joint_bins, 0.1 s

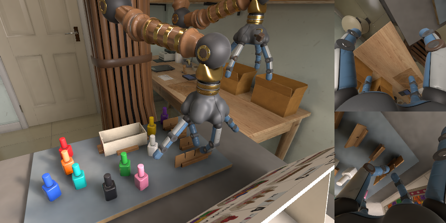R joints -7 27 0 57 0 -84 17, 727 -162 74, 0 0 -100, 98 -18 0, 13, tips 0 -17 178, 146 0 157, 0 16 178, -146 0 158. L joints -23 10 24 102 -4 -111 88, 599 222 217, 0 -1 -100, 0 -100 1, 195, tips 0 110 179, 110 0 179, 0 -110 179, -110 0 179. Torso joints 686. Camera 1020 -528 445, -68 54 -49, 61 79 2

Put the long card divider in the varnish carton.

128 128 128 127 128 129 128 20 128 128 128 128 128 128 128 128 128 128 128 128 128 128 128 128 128 128 128 255 128 128 128 128 128 128 128 128 128 128 128 128 128
